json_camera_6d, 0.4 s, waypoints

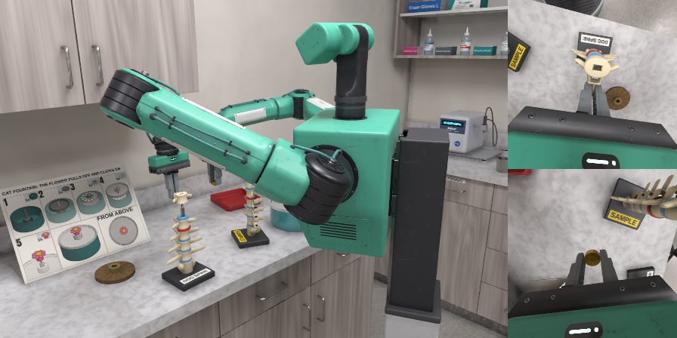R -138 40 1538, 2 96 28, 71 18 -68, 25. L -234 73 1265, 9 97 22, -72 22 -66, 4. Base. Camera 679, -3 -96 -28
{"right": {"position": [-0.138, 0.040, 1.538], "rotation": [0.704, -0.214, 0.678, 0.710, 0.179, -0.681], "gripper": 0.025}, "left": {"position": [-0.234, 0.073, 1.265], "rotation": [0.687, 0.096, -0.720, -0.721, 0.217, -0.659], "gripper": 0.004}, "base": [0.000, 0.000, 0.000]}

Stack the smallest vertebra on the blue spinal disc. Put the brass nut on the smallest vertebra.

{"right": {"position": [-0.138, 0.040, 1.538], "rotation": [0.704, -0.215, 0.677, 0.710, 0.180, -0.681], "gripper": 0.000}, "left": {"position": [-0.234, 0.076, 1.265], "rotation": [0.687, 0.095, -0.720, -0.721, 0.217, -0.659], "gripper": 0.000}, "base": [0.000, 0.000, 0.000]}
